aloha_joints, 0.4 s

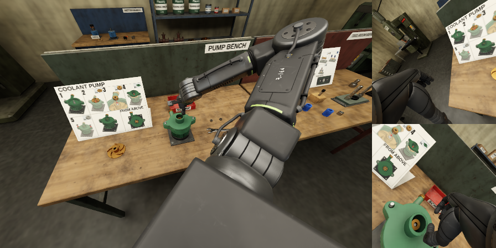R joints 15 114 -36 133 50 -55 95, 383 -443 180, 0 -1 -100, 78 -63 0, 14, tips 14 21 90, 14 58 91, 5 37 63, -8 34 55, -18 33 50. L joints 104 37 -90 105 68 -81 69, 560 103 305, 0 0 -100, -100 0 0, 81, tips 13 10 103, 18 -89 104, 3 -90 105, -11 -90 102, -24 -88 86. Torso joints 750. Base. Head -56 48. Camera 98 -66 599, 38 -56 -74, -83 -56 0
[1.810, 0.651, -1.578, 1.826, 1.190, -1.413, 1.206, 1.00, 0.013, 0.010, 0.103, 0.018, -0.089, 0.104, 0.003, -0.090, 0.105, -0.011, -0.090, 0.102, -0.024, -0.088, 0.086, 0.260, 1.985, -0.633, 2.326, 0.877, -0.964, 1.654, 0.17, 0.014, 0.021, 0.090, 0.014, 0.058, 0.091, 0.005, 0.037, 0.063, -0.008, 0.034, 0.055, -0.018, 0.033, 0.050, 0.750, 0.000, 0.000, 0.000, -0.970, 0.830]

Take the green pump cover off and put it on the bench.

[1.810, 0.652, -1.578, 1.827, 1.190, -1.412, 1.207, 1.00, 0.013, 0.010, 0.103, 0.018, -0.089, 0.104, 0.003, -0.090, 0.105, -0.011, -0.090, 0.102, -0.024, -0.088, 0.086, 0.218, 1.898, -0.555, 2.335, 0.858, -1.088, 1.690, 0.18, 0.014, 0.020, 0.091, 0.014, 0.059, 0.091, 0.005, 0.037, 0.062, -0.008, 0.034, 0.056, -0.017, 0.033, 0.049, 0.750, 0.000, 0.000, 0.000, -0.969, 0.830]
